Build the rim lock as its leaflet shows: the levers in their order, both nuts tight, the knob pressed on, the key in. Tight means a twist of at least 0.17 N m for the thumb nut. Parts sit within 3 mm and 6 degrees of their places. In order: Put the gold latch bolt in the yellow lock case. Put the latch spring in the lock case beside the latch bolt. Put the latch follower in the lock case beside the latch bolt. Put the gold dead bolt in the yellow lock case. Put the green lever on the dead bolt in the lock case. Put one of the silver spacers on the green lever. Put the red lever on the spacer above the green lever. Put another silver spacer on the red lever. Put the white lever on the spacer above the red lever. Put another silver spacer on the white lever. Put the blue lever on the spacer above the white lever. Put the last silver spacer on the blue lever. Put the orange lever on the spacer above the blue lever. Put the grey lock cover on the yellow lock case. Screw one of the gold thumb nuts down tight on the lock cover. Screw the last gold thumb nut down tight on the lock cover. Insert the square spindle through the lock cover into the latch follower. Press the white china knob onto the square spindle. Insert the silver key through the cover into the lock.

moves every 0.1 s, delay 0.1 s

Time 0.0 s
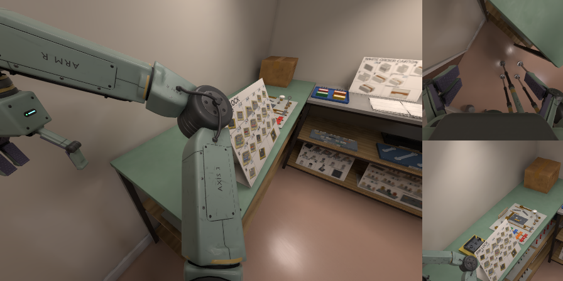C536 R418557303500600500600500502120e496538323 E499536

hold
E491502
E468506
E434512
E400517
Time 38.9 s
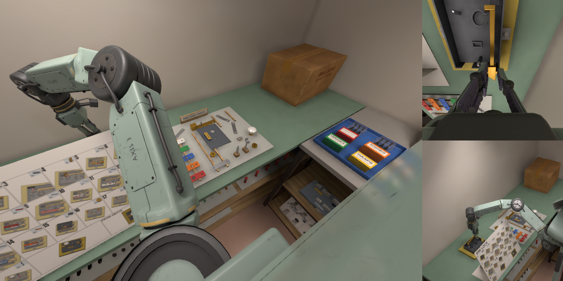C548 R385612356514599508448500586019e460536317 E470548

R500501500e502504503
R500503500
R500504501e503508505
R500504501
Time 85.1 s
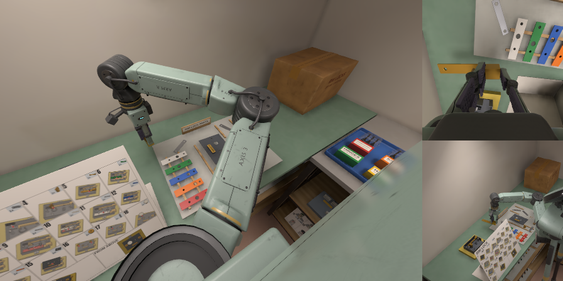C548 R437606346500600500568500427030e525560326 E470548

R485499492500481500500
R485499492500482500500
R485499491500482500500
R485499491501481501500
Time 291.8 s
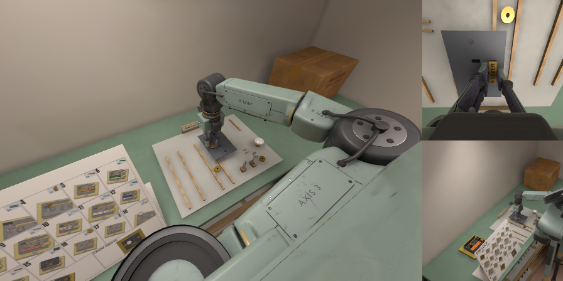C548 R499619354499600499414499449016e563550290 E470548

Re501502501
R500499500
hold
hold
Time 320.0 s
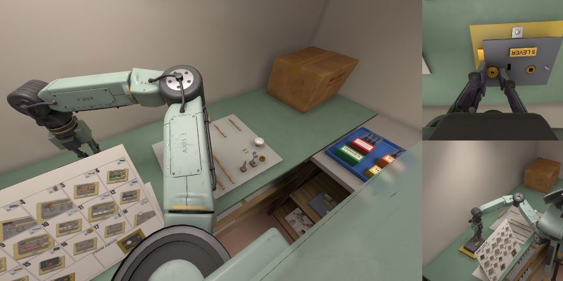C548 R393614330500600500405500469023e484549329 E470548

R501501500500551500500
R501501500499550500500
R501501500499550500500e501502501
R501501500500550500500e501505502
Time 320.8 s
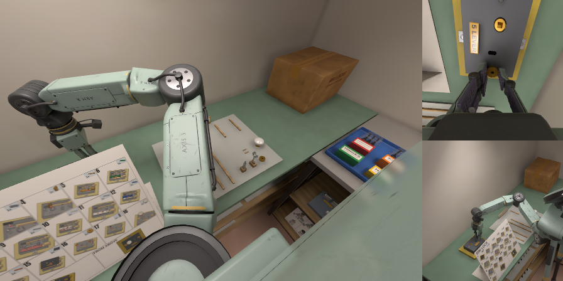C548 R393614330500600500452500588023e484547328 E470548

R501500500500510500500
R501500500500504500500
hold
hold
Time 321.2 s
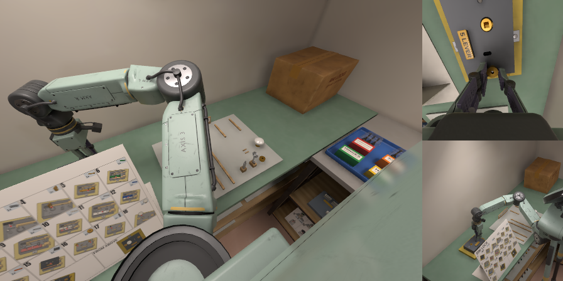C548 R393614330500600500465500594023e484546328 E470548

R501501500500499500514
R501501500500499500509
hold
hold
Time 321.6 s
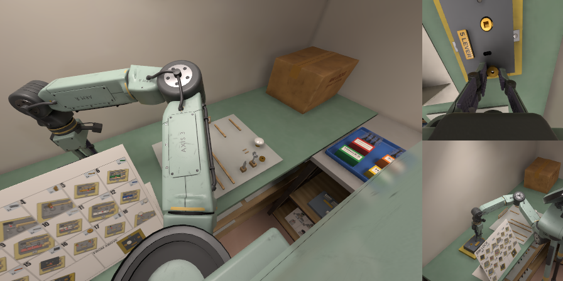C548 R393614330500600500464500593030e484546328 E470548

hold
hold
R500502500
R500503500
R500503500
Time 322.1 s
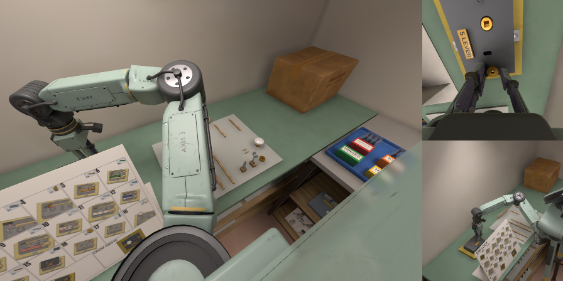C548 R393615330500600500464500593032e484546328 E470548

hold
hold
hold
R500500500500493500500
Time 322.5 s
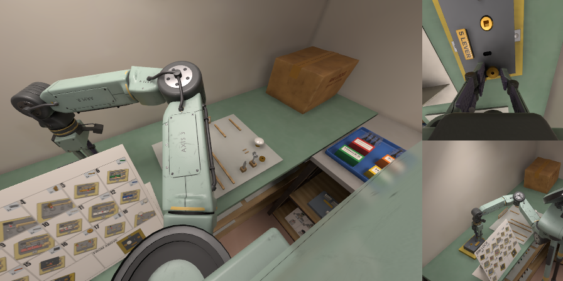C548 R393615330500600500464500593032e484546328 E470548

R500500500500484500500
R500500500500470500500
R500500500500458500500
R500500500500449500500
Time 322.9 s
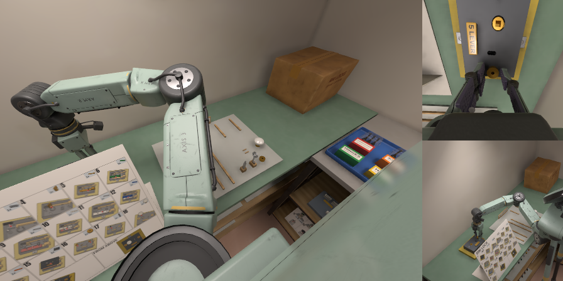C548 R393615329499600500431500572032e484549329 E470548

R500500500500446500500e500515505
R500500500500445499500
R500500500501444500500
R500500499501443500500
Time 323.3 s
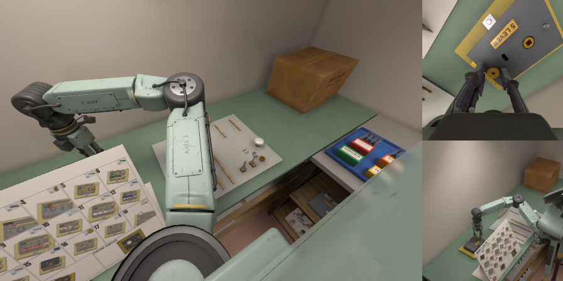C548 R394616329500600500400500502032e484555331 E470548

R500500500500444500500
R500500500500443499500
R500500500500445500500
R499500499500444500500
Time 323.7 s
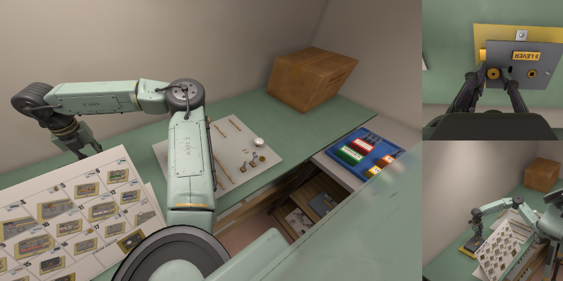C548 R394615329500600500429500430032e484558332 E470548

R500501500500445500500
R500500500500444500500e499512502
R500500500500443500500
R500500500501443500500
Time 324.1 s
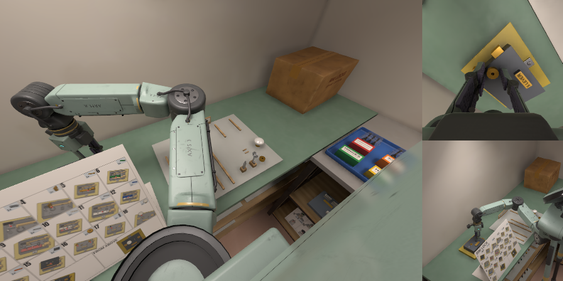C548 R394615329500600500500500400032e484562332 E470548

R500500500501444500500
R500500500500444500500
R500501500500444499500
R500500500500444499500
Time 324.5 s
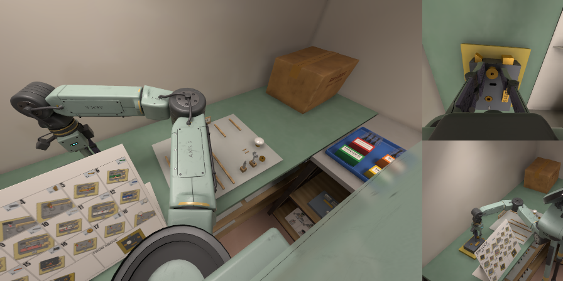C548 R394615330500600500572501431032e483565333 E470548

R500500500500444500500
R500500500500444500500
R500500500500445500500
R500500500500445500500
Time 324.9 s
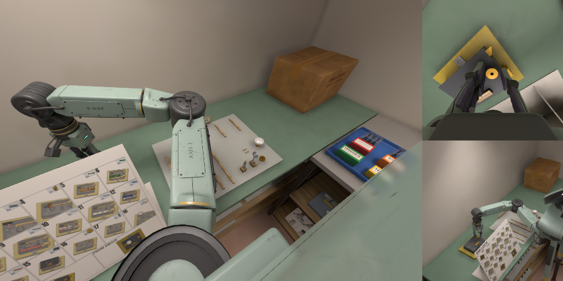C548 R393615330500600500600500503032e483567333 E470548

R500500500500443500500
R500500500501445500500
R500500500501445500500
R500500500500446500500
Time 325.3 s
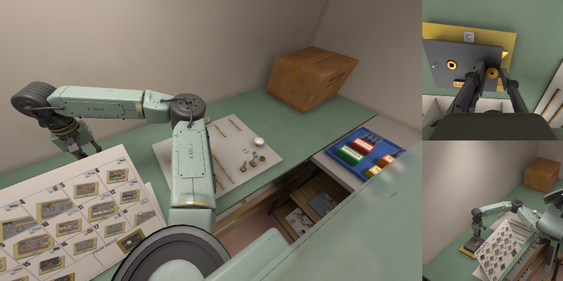C548 R393615330499600500568500574032e483569333 E470548

R500500500500451500500e498506500
R500500500500463500500
R500500500500477500500
R500499500500488500500
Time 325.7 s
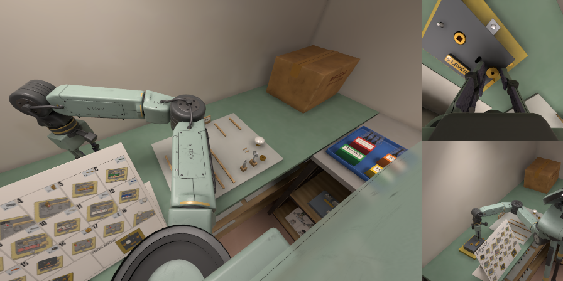C548 R393614329499600500519500598032e483570333 E470548

hold
hold
hold
R499500500
hold
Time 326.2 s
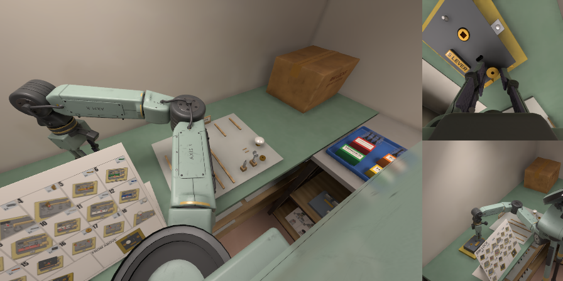C548 R393614329499600500516500599032e482570333 E470548

hold
hold
R500500501500500500486
hold
hold
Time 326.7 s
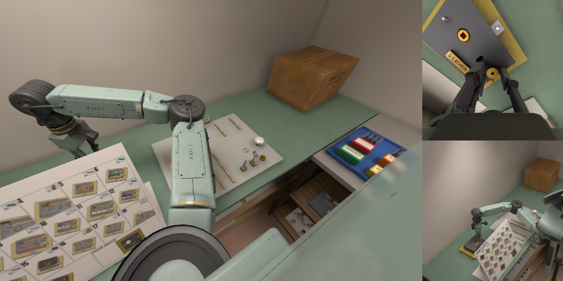C548 R393614330499600500516500599027e482570333 E470548

hold
hold
hold
R500500500501500500494
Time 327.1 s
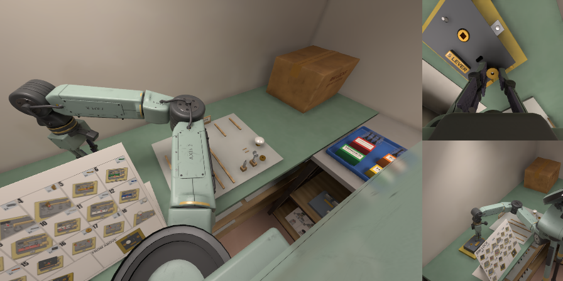C548 R393614330499600500516500599023e482570333 E470548

hold
hold
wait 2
R500500500500507500500
R500500500500515500500
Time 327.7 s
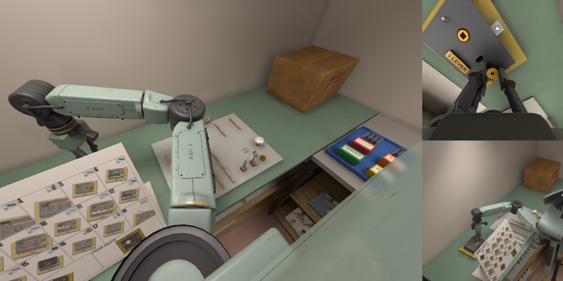C548 R393614330499600500516500599023e482570333 E470548

R500500500500528500500
R500500500500539500500
R500500500500547500500
R500500500500551500500
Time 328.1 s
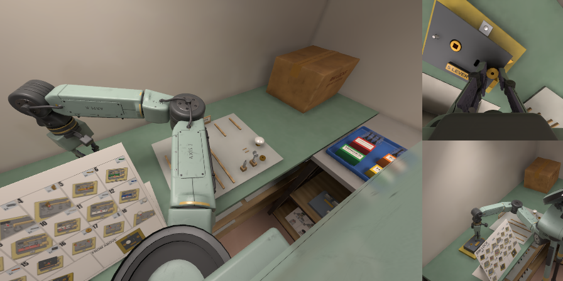C548 R393614330499600500557500582023e483568333 E470548

R500500500500552500500
R500500500499552500500
R500500500499553500500
R500500500500553500500
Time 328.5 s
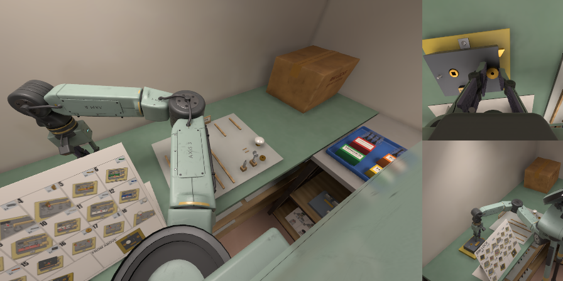C548 R393614330500600500598500521023e483565333 E470548

R500500500500552500500e501497500
R500500500500552500500
R500500500500552500500
R500500500500552500500
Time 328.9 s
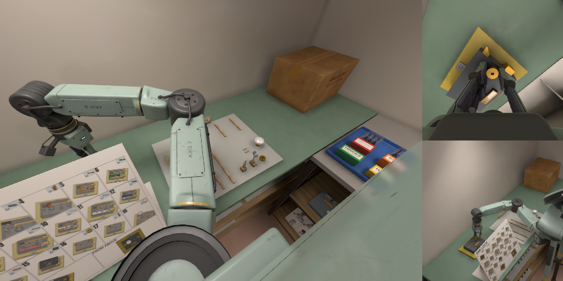C548 R393615330500600500587500450023e483564333 E470548

R500500500500553500500
R500500501500553500500
R500500501500552500500
R500500500500552500500
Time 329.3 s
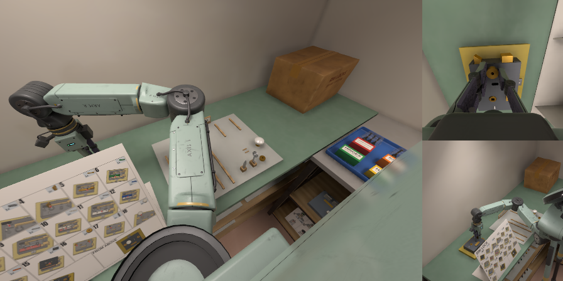C548 R393615330500600500528500404023e483561332 E470548

R500499500500551500500
R500499500500553500500
R500499501500553500500
R500500501500553500500
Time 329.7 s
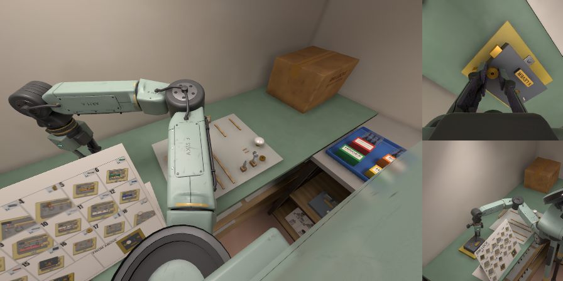C548 R393615329500600500455500410023e484557331 E470548

R500500500500551500500
R500500500500552500500
R500500500500552500500e501492497
R500500500500553500500
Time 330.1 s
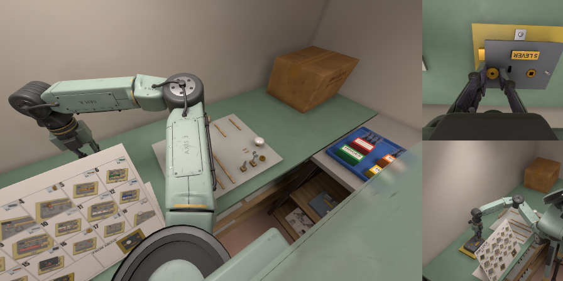C548 R393615329500600500407500464023e484552330 E470548

R500500500500552500500
R500499500500552500500
R500499500500552500500e501501500
R500499500500553500500
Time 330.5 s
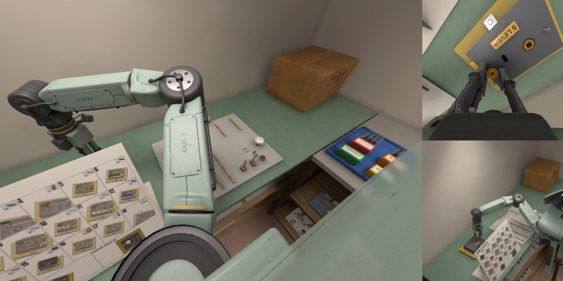C548 R393614329500600500407500537023e484549329 E470548

R500499500500550500500e500498500
R500499500500546500500
R500499500500534500500
R500499500500522500500
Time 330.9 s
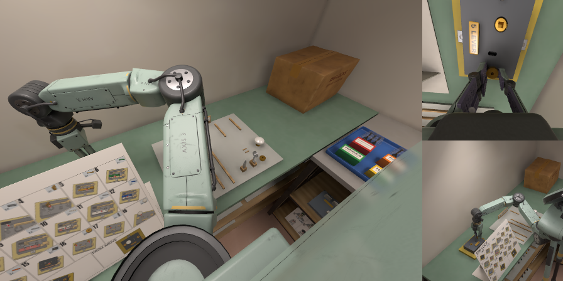C548 R393615330500600500452500587023e483548328 E470548

R500499500500511500500
hold
hold
hold
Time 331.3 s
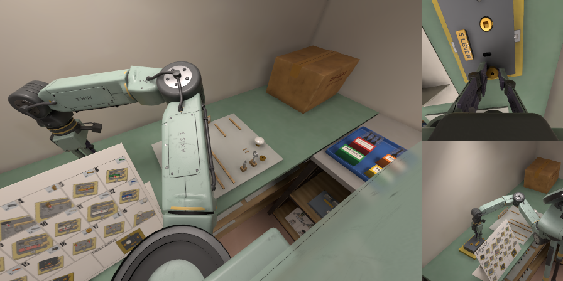C548 R393614329500600500464500593023e483547328 E470548

hold
hold
R500498500
hold
hold
R500498499500500500515
R500498499500500500509
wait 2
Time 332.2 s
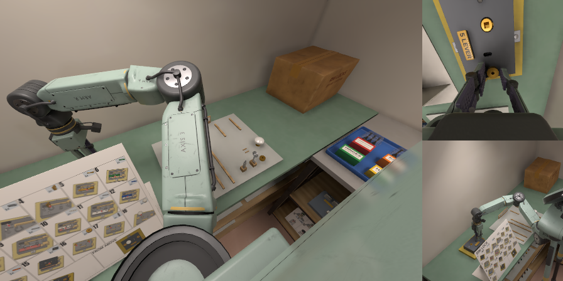C548 R393614329500600500464500593032e483546328 E470548

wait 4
R500501500
hold
R500501500
hold
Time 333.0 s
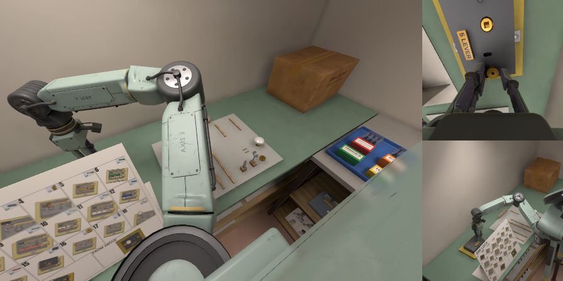C548 R393614329500600500464500593032e483547328 E470548

hold
R500500500500493500500
R500500500500484500500
R500500500500470500500
R500500500500458500500
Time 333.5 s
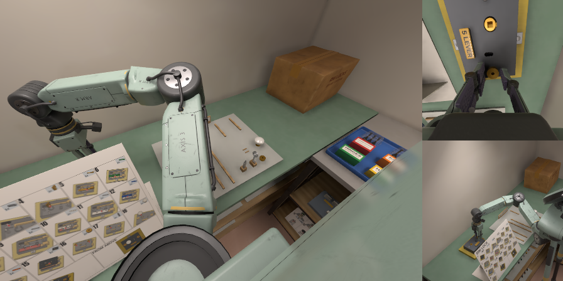C548 R393614329500600500450500587032e483548329 E470548

R500500500500450500500
R500500501500446500500
R500500500500444500500
R500500500500445500500e500515504
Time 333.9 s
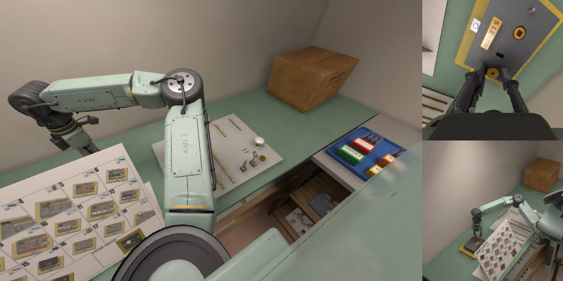C548 R393614329500600500405500532032e484553330 E470548

R501500500500444500500
R500500500500443500500
R500500500501444500500
R500500500501444500500
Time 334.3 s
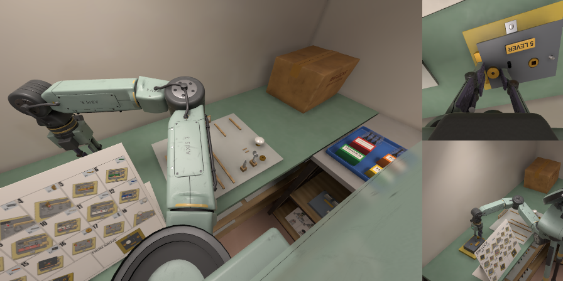C548 R393614329500600500411500455032e484557331 E470548

R500501500500443500500
R500501500500443500500
R500500500500444500500
R500500500500445499500
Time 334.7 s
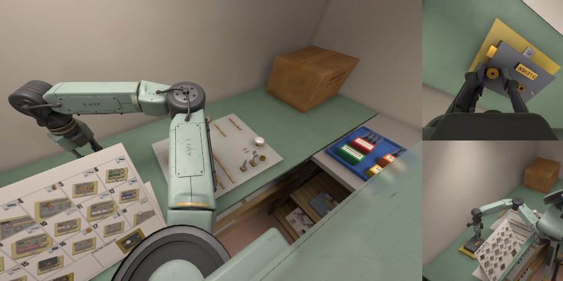C548 R393614330500600500471500404032e484561332 E470548

R499500500500444499500
R499500500500444500500
R500500500500444500500
R501500500500444500500
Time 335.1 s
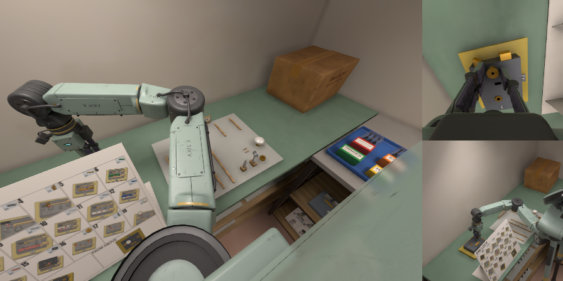C548 R393614330500600500549500413032e483564333 E470548

R500500499500445500500
R500500499500445500500e499509501
R500500500501444500500
R500500500501445500500
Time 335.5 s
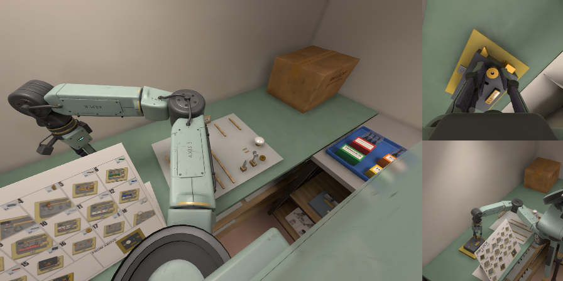C548 R393614329500600500596500474032e483567333 E470548

R500499500500444500500
R500500500500443500500
R500501500500444500500
R500501500500445499500e501492499
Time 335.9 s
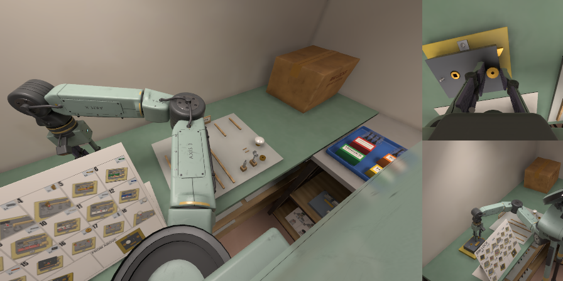C548 R393614329499600500586501551032e483569333 E470548

R500500500501447499500
R500499500501452500500
R500500500500463500500
R500500500500476500500
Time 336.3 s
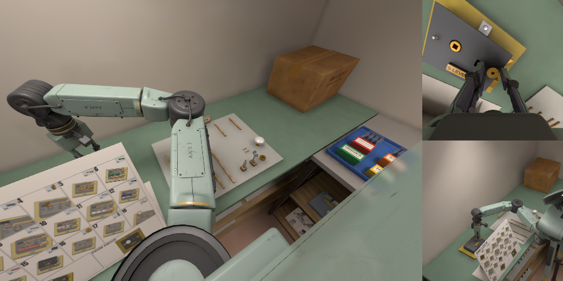C548 R393614329499600501531500595032e483567333 E470548

R500500500500488500500
hold
hold
hold
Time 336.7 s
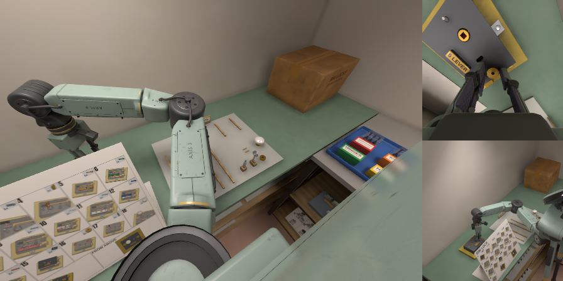C548 R393614329499600500516500599032e483567333 E470548

hold
hold
hold
R500500500500500500486
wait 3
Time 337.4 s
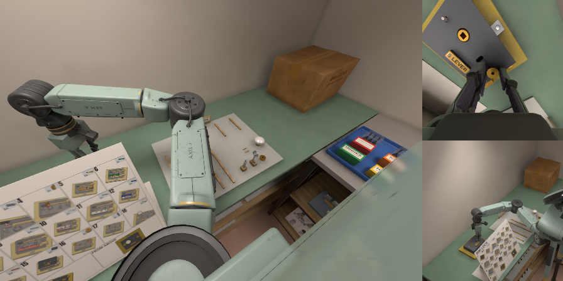C548 R393614330499600500516500599024e483567333 E470548

hold
hold
R500500499500500500494
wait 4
R500500500500506500500
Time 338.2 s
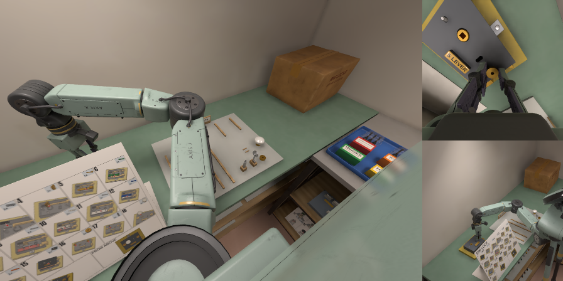C548 R393614329499600501516500599023e483567333 E470548

R500500500500513500500
R500500500500525500500
R500500500499535500500
R500500500499542500500
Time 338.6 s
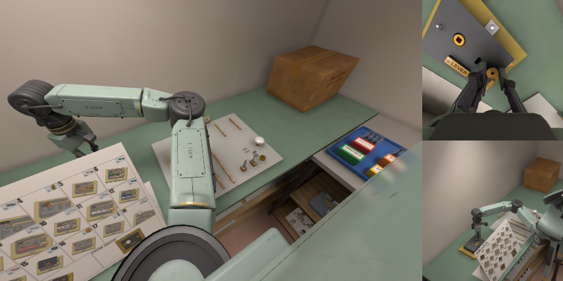C548 R393614330500600501540500592023e483566333 E470548

R500500500500544500500
R500500500500545501500
R500500500500546501500
R500500500500547500500
